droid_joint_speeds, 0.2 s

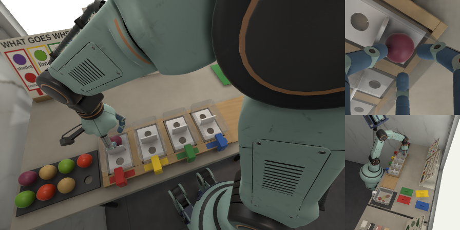R joints -38 7 111 -8 54 51, 323 248 64, 0 0 -100, 99 -17 0, 42, tips 0 -29 147, 25 15 146, -25 15 146. Torso joints 180. Base. Head -29 57. Camera 39 176 528, 47 -26 -84, -48 -88 0

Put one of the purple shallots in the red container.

[0.00, 0.00, -0.01, 0.00, 0.02, 0.00, 0.67, 0.000, -0.007, -0.001, 0.011, 0.001, 0.000, -0.006, 0.007, -0.001, 0.000, 0.000, 0.000, 0.00, 0.00, 0.00]
